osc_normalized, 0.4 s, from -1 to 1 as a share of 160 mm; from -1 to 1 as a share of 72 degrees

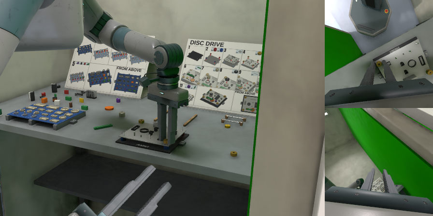R 221 -215 169, 81 36 46, 59 -43 -69, 30. L 412 247 42, 0 0 -100, -43 90 0, 28. Base. Camera 23 -802 512, 32 89 -31, 94 -33 1

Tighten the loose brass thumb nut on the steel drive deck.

[0.000, 0.000, 0.000, 0.000, 0.000, 0.000, 0.53, 0.001, 0.002, -0.001, -0.001, 0.002, 0.368, 0.57, 0.000, 0.000, 0.000]
